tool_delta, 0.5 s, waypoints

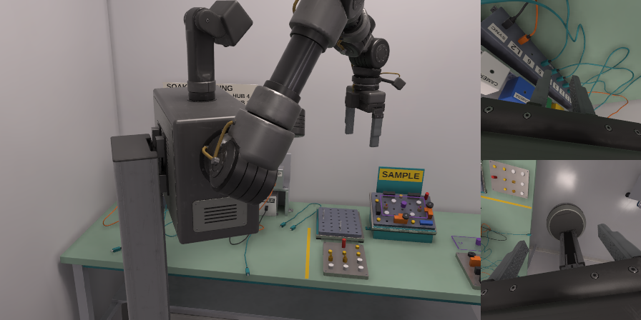R 309 325 1110, 0 100 0, 29 0 -96, 110. L -102 698 1684, -25 91 32, -79 0 -61, 30. Base. Camera 883, 0 33 94, 100 0 0

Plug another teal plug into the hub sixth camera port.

R500500500500500500500 L531477468472500437500 B500500500
